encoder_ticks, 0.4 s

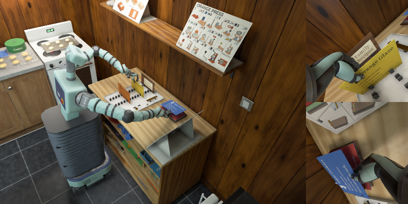R joints 64 70 -72 66 124 -24 148, 693 -416 78, 91 41 -6, -2 -12 -99, 0, tips 12 34 104, 16 43 105, 4 44 105. L joints 108 39 -104 86 75 -61 112, 634 44 126, 10 -9 -99, -99 -6 -9, 11, tips 12 -28 105, 18 -51 106, 3 -51 105. Torso joints 214. Base. Camera -251 -1481 1391, 44 62 -65, 83 -56 3
2774,2848,1224,2798,3463,1772,3729,0,12,34,104,16,43,105,4,44,105,3277,2491,866,3030,2898,1359,3317,11,12,-28,105,18,-51,106,3,-51,105,214,0,0,2048

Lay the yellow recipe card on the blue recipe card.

2754,2828,1247,2772,3485,1755,3695,0,12,48,98,16,32,101,3,40,103,3277,2492,866,3031,2898,1358,3317,11,12,-27,105,18,-51,106,3,-51,105,214,0,0,2048
